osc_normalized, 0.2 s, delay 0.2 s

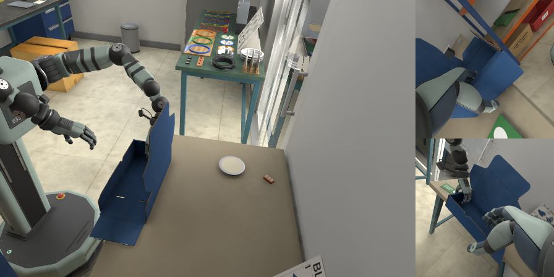R 412 -58 1018, -2 23 -97, 95 30 5, 60, tips 12 3 104, 18 75 105, 4 76 105, -11 76 103. L 561 142 851, 0 0 -100, -15 99 0, 40, tips 12 -13 105, 17 -66 105, 4 -66 105, -11 -66 102. Base. Camera 955 -631 1628, -16 76 -62, 96 28 9

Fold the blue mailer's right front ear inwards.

[0.000, 0.002, 0.001, 0.000, 0.000, 0.000, -0.49, 0.000, 0.000, 0.000, 0.000, 0.000, 0.000, 0.000, 0.000, 0.000, 0.000, 0.000, 0.000, -0.061, 0.001, 0.004, -0.001, -0.002, 0.039, -0.02, 0.000, 0.000, 0.000, 0.000, 0.000, 0.000, 0.000, 0.000, 0.000, 0.000, 0.000, 0.000, 0.050, 0.085, -0.034]
